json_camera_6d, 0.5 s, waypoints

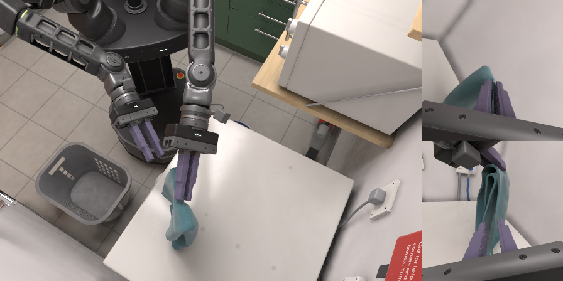R -146 36 811, 47 88 -12, -72 30 -62, 21. L -60 116 677, -14 98 -12, -81 -19 -56, 8. Camera 1810, 1 -44 -90
{"right": {"position": [-0.146, 0.036, 0.811], "rotation": [0.509, -0.374, -0.775, -0.723, 0.303, -0.621], "gripper": 0.021}, "left": {"position": [-0.060, 0.116, 0.677], "rotation": [0.568, -0.019, -0.823, -0.810, -0.188, -0.555], "gripper": 0.008}}

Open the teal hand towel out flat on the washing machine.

{"right": {"position": [-0.141, 0.050, 0.883], "rotation": [0.240, -0.194, -0.951, -0.897, 0.330, -0.294], "gripper": 0.030}, "left": {"position": [-0.066, 0.102, 0.653], "rotation": [0.313, -0.003, -0.950, -0.946, -0.092, -0.312], "gripper": 0.006}}
